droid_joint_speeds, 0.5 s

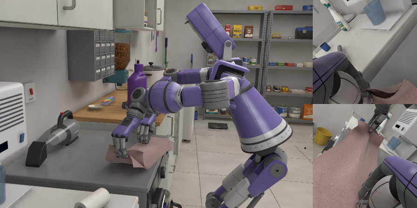R joints 112 21 -107 105 -124 24 -152, 438 140 19, 6 24 -97, 25 94 24, 6, tips 16 36 124, 21 57 125, 4 57 125, -12 58 122. L joints -46 99 65 109 50 -85 100, 468 489 82, 2 3 -100, -39 -92 -4, 0, tips 16 -40 125, 22 -52 126, 3 -47 126, -12 -47 122. Torso joints 401. Camera 176 1543 502, 15 -97 -21, -99 -16 2

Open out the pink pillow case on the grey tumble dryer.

[0.35, -0.09, -0.43, -0.11, 0.44, -0.44, -0.22, 0.85, -0.002, -0.003, 0.000, 0.000, 0.000, 0.000, 0.000, 0.000, 0.000, 0.000, 0.000, 0.000, -0.12, -0.09, -0.07, 0.01, 0.15, 0.01, 0.31, 1.00, 0.000, 0.000, 0.000, 0.000, 0.000, 0.000, 0.000, 0.000, 0.000, 0.000, 0.000, 0.000, 0.002]
